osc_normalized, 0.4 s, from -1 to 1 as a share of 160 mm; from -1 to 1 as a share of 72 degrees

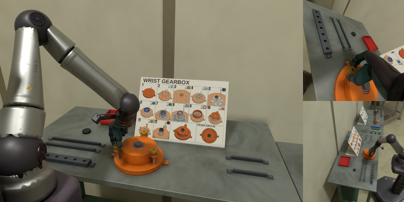R 431 -66 87, 0 -1 -100, 72 69 0, 29, tips 15 24 124, 24 68 125, 6 68 125, -9 40 61, -21 40 55. Base. Camera -298 -445 586, 89 29 -36, 30 -95 -1

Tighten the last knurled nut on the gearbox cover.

[-0.003, -0.004, 0.003, 0.004, 0.000, 0.668, 0.38, 0.000, 0.000, 0.000, 0.000, 0.000, 0.000, 0.000, 0.000, 0.000, 0.000, 0.000, 0.014, 0.000, 0.000, 0.000, 0.000, 0.000, 0.000]
